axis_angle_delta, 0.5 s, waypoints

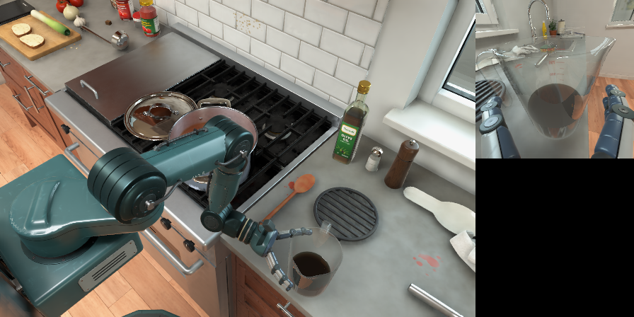R 426 -300 79, 30 -94 -19, -95 -31 0, 106, tips 0 -79 113, 10 74 117, -10 74 117. Camera 20 -489 900, 48 47 -74, 69 -72 0

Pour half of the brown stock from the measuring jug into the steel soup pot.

position: 0.6 -1.9 -1.1; rotation: 0.64 0.13 0.76 0.4; thumb: 0.0 0.8 0.5; index: 0.0 -0.4 0.2; middle: 0.0 -0.4 0.2
